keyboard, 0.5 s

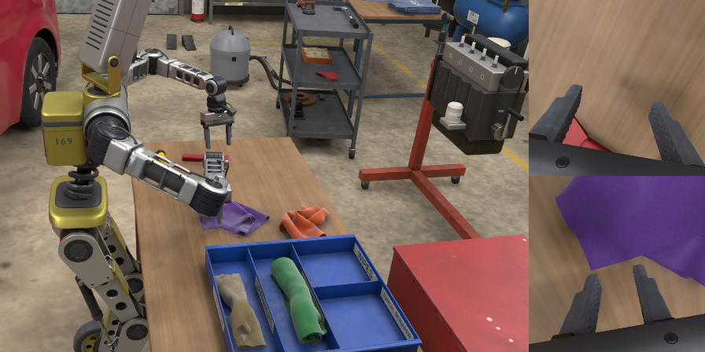R -86 1089 1638, 1 100 0, 99 -1 16, 34. L -92 985 1975, 9 98 -16, -88 1 -47, 70. Base. Camera 1130, 4 49 87, 100 -7 0

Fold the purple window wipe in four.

R> a3 f7 w2 q1 z3
